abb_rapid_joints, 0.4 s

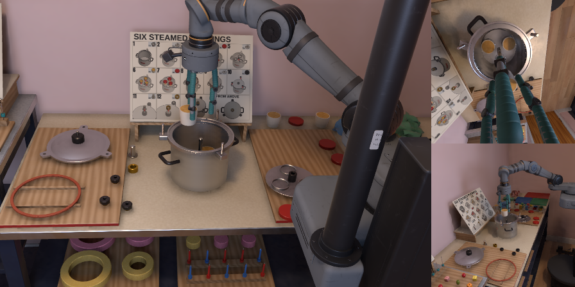R joints -5 -41 55 46 -29 95 75, 556 364 236, -1 -1 -100, -85 -53 1, 61. Torso joints 807. Base. Camera -600 474 864, 83 -12 -54, -10 -99 7
MoveAbsJ [-5.3,-40.5,54.7,46.3,-28.9,95.4,74.8], vmax, fine, tool0;
g_MoveTo 60.8;
Set_torso [806.7];
Set_base [0.0,0.0,0.0];

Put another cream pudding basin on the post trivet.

MoveAbsJ [-3.7,-42.9,59.2,44.6,-27.1,90.8,77.5], vmax, fine, tool0;
g_MoveTo 57.0;
Set_torso [803.3];
Set_base [0.0,0.1,0.0];
